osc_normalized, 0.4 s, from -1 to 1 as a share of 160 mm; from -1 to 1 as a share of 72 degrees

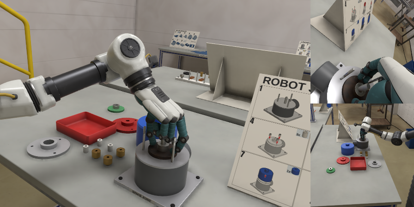R 520 -623 108, 0 0 -100, 16 -99 0, 40, tips 15 19 124, 24 74 125, 6 75 126, -10 40 66, -21 39 60. Base. Camera 79 -900 387, 77 54 -33, 60 -80 8

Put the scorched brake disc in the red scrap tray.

[0.000, 0.003, -0.003, 0.000, 0.000, 0.000, 0.41, 0.001, 0.032, -0.001, 0.000, -0.051, 0.000, -0.003, -0.050, 0.005, 0.000, 0.000, 0.000, 0.000, 0.000, 0.000, 0.000, 0.000, 0.000]
